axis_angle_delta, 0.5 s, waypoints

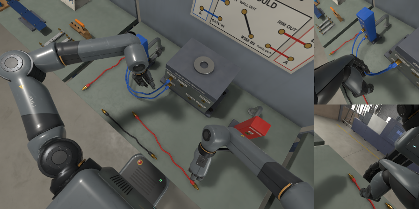R 338 -157 137, -4 -11 -99, -98 -18 6, 30, tips 17 24 124, 26 70 125, 6 70 125, -13 40 67. L 496 245 214, 2 -54 -84, -13 -83 54, 30, tips 17 -23 123, 26 -70 124, 6 -70 124, -13 -40 67. Base. Camera 250 6 871, 27 21 -94, 62 -78 0

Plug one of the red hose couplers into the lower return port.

right position: -5.2 -3.3 -9.1; rotation: -0.02 0.03 -1.00 20.6; gripper: 3.0; thumb: 0.0 0.0 0.0; index: 0.0 0.0 0.0; middle: 0.0 0.0 0.0; ring: 0.0 0.0 -0.1
left position: 0.0 0.0 0.0; gripper: 3.0; thumb: 0.0 0.0 0.0; index: 0.0 -0.1 0.0; middle: 0.0 0.0 0.0; ring: 0.0 0.0 0.0
base: 0.0 0.0 0.0
